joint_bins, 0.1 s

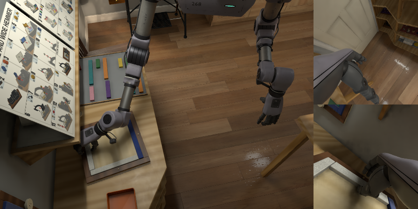R joints 12 13 45 -58 -40 103, 503 -505 834, 18 -26 -95, 46 -83 32, 38, tips 15 18 125, 23 70 125, 5 71 126, -11 40 66, -27 37 59. L joints -32 9 126 6 -80 6, 224 299 915, -38 0 -92, -92 -1 38, 96, tips 15 12 123, 26 -105 124, 5 -106 125, -16 -106 122, -40 -102 103. Torso joints 705. Base. Camera 909 -80 1881, -56 -10 -82, -15 99 -3

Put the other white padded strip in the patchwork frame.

126 127 132 128 126 127 96 128 130 128 128 128 128 128 128 128 128 128 128 128 128 128 128 128 128 128 128 128 255 128 128 128 128 128 128 128 128 128 128 128 128 128 128 128 128 128 128 128
